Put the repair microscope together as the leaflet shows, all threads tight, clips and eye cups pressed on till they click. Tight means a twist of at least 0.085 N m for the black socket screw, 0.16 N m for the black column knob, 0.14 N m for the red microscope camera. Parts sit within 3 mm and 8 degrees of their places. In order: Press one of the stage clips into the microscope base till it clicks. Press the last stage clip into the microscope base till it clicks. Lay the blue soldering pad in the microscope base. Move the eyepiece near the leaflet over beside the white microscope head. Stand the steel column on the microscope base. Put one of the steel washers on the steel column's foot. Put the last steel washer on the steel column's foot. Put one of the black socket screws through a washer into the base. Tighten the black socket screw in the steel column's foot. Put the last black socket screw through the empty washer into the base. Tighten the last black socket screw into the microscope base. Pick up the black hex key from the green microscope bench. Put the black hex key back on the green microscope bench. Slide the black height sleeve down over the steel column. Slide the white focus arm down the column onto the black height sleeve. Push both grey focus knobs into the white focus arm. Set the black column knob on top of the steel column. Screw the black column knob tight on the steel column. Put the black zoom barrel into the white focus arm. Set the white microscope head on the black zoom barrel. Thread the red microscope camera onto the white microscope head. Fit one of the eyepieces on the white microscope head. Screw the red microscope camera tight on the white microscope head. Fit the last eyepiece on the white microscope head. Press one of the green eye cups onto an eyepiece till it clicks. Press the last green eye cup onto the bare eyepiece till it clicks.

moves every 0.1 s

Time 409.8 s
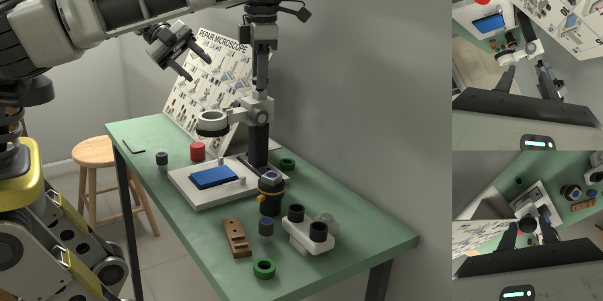C526 R516568462500600500520500402045e502508392 L483565483567541437572443540050e393532564

R500500500500449500500e502505499
R500501499500450499500e501505499
R500500500500450499500e501505500
R500499500500449500500e501504500
R500500500500449500500e501504501
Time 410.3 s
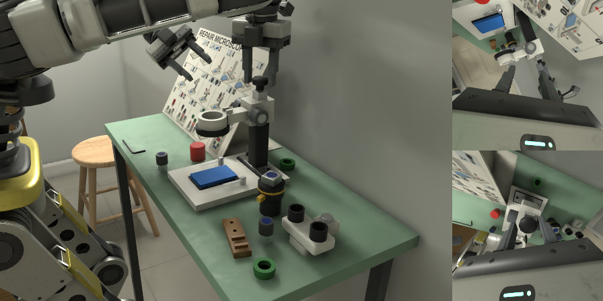C526 R516567462500600501592500460045e503510391 L484565483567541437572443540050e393532564

R500501500499449500500e501505501
R500500500499450499500e501505501
R500500500500450500500e501504500
R500500500500449500500e501504499
R500500500500449500500e501504500
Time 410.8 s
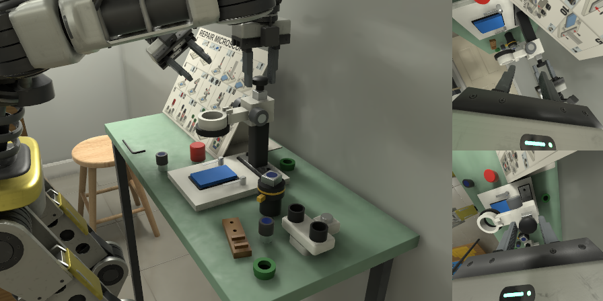C526 R516567462500600500586500552045e503513391 L484565483567541437572443540050e393532564

R500500500500449500500e501504500
R500500500500450500500e500503500
R500500500500450500500e500503500
R500500500500449499500e501504500
R500500500500449499500e501503500
